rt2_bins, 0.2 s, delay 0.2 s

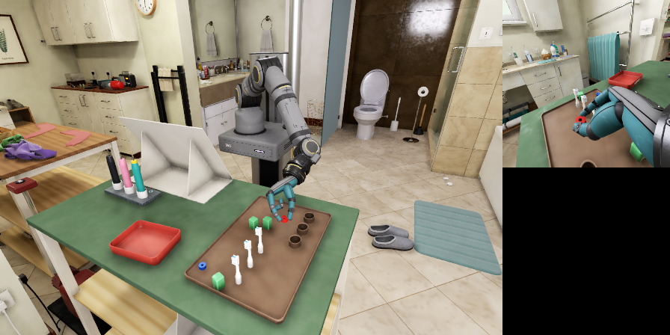R 544 386 110, 63 49 -61, 61 -79 0, 6, tips 13 25 104, 13 50 105, 5 37 54. Base. Camera 1039 601 507, -77 -47 -43, -51 86 -4

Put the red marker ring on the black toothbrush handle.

0 124 99 153 129 127 101 255 128 130 127 128 128 128 128 129 128 128 128 128
